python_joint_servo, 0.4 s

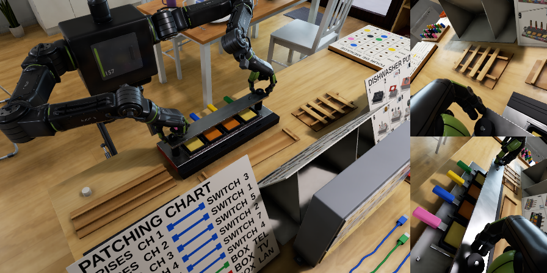R joints 91 27 -84 94 106 -62 -25, 452 21 122, 0 0 -100, 2 100 0, 36, tips 15 21 124, 24 72 125, 7 72 125, -10 41 66, -22 39 60. L joints 123 72 -121 121 63 -97 107, 425 405 120, 0 0 -100, -47 -89 0, 36, tips 14 -21 124, 24 -72 125, 6 -72 125, -9 -40 66, -21 -39 60. Torso joints 404. Base. Camera 1068 -206 767, -61 34 -71, 53 85 -5
right.servo_j([1.580, 0.470, -1.469, 1.640, 1.843, -1.080, -0.435])
right.gripper.move(0.036)
right.move_thumb(0.015, 0.021, 0.124)
right.move_index(0.024, 0.072, 0.125)
right.move_middle(0.007, 0.072, 0.125)
right.move_ring(-0.010, 0.041, 0.066)
right.move_little(-0.022, 0.039, 0.060)
left.servo_j([2.142, 1.252, -2.108, 2.105, 1.108, -1.691, 1.876])
left.gripper.move(0.036)
left.move_thumb(0.014, -0.021, 0.124)
left.move_index(0.024, -0.072, 0.125)
left.move_middle(0.006, -0.072, 0.125)
left.move_ring(-0.009, -0.040, 0.066)
left.move_little(-0.021, -0.039, 0.060)
torso.move(0.404)
base.move(0.000, 0.000, 0.000)

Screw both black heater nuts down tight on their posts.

right.servo_j([1.511, 0.371, -1.369, 1.449, 1.981, -1.315, -0.887])
right.gripper.move(0.021)
right.move_thumb(0.015, 0.029, 0.123)
right.move_index(0.024, 0.067, 0.125)
right.move_middle(0.006, 0.067, 0.124)
right.move_ring(-0.009, 0.040, 0.065)
right.move_little(-0.021, 0.040, 0.059)
left.servo_j([2.092, 1.116, -2.099, 1.987, 1.249, -1.842, 2.223])
left.gripper.move(0.016)
left.move_thumb(0.016, -0.037, 0.121)
left.move_index(0.023, -0.064, 0.124)
left.move_middle(0.006, -0.065, 0.123)
left.move_ring(-0.010, -0.040, 0.064)
left.move_little(-0.021, -0.039, 0.057)
torso.move(0.405)
base.move(0.000, 0.000, -0.001)
